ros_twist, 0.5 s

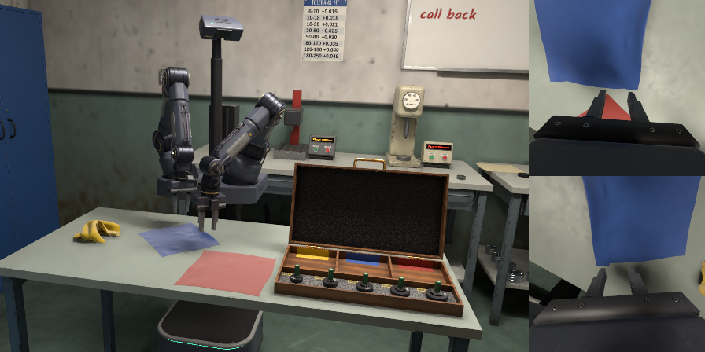R 342 -28 71, 4 -5 -100, 71 -70 6, 39. L 507 139 72, 4 -5 -100, -71 70 -6, 39. Base. Camera 1917 612 636, -95 -18 -24, -20 98 3

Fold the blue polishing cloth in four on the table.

right_twist: {linear: {x: 0.046, y: -0.051, z: -0.001}, angular: {x: 0.08, y: 0.07, z: 0.00}}
right_gripper: {position: 0.042}
left_twist: {linear: {x: 0.049, y: -0.050, z: -0.001}, angular: {x: 0.09, y: 0.07, z: 0.00}}
left_gripper: {position: 0.042}
cmd_vel: {linear: {x: 0.000, y: 0.000}, angular: {z: 0.000}}
